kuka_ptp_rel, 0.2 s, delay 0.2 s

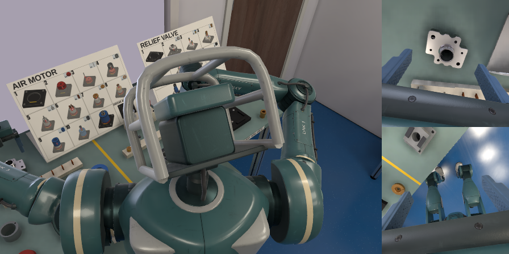R joints 98 20 -76 110 -77 103 -88, 352 -26 242, 0 0 -100, 0 -100 0, 110. L joints -54 115 25 69 -63 67 -160, 443 575 80, 0 0 -100, 50 -87 0, 101. Torso joints 405. Base. Camera -308 74 920, 71 -11 -70, -11 -99 5

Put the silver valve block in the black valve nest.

L: PTP_REL {A1 -0.43, A2 -0.01, A3 0.01, A4 0.02, A5 0.06, A6 -0.43, A7 -0.02}
